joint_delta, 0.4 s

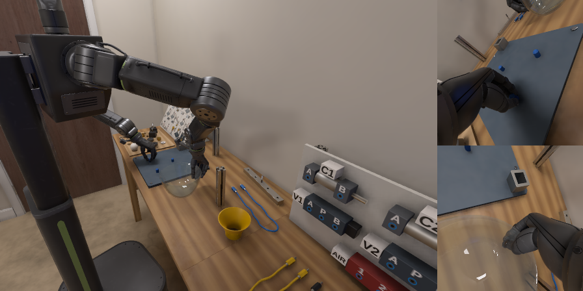R joints 73 55 -122 109 52 -48 57, 361 -239 57, -47 -14 -87, 84 24 -49, 0, tips 15 35 104, 18 46 106, 6 44 106, -11 39 102, -23 40 92. L joints 20 48 -76 112 8 -38 39, 332 89 22, 0 -4 -100, -72 69 -3, 6, tips 13 -30 104, 21 -47 105, 5 -49 105, -8 -35 47, -18 -35 42. Torso joints 849. Base. Camera -139 -853 590, 65 62 -44, 69 -72 2

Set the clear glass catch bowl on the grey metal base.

R502500500500506498497501t501533479i497478489m498487492r500500500l499501500 L500501501505500497500494t500501500i500501500m500501500r500501501l500500500 B500500500
